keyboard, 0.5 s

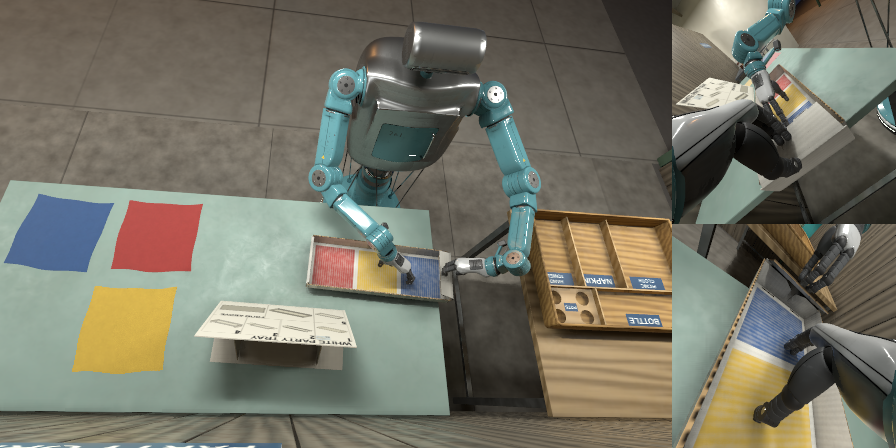R 373 1261 408, -1 100 -7, 90 -2 -44, 96, tips 16 -9 122, 21 105 124, 4 107 125. L 565 1193 395, -13 99 0, 99 13 -5, 32, tips 15 -23 124, 21 -69 125, 5 -71 125. Base. Camera 2076, 11 90 42, 99 -13 0

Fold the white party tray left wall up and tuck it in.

R> x10 L> a6 f12 w1 e1 j1 index 1 -1 0
